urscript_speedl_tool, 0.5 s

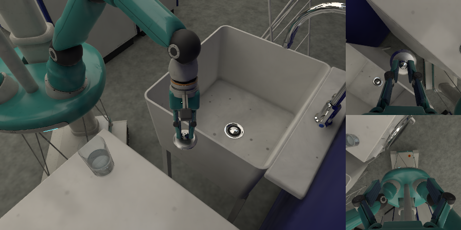R -543 336 385, 0 100 0, -99 0 -10, 96. L 9 558 370, 0 95 -30, -100 1 3, 19. Camera 980, -3 79 61, 100 4 0

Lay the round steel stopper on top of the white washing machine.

speedl(in_tool([0.000, 0.000, 0.000, 0.00, 0.00, 0.00]), a=5) # right
rq_move(0) # right
speedl(in_tool([0.152, 0.154, 0.106, -0.19, 0.00, 0.59]), a=5) # left
rq_move(255) # left
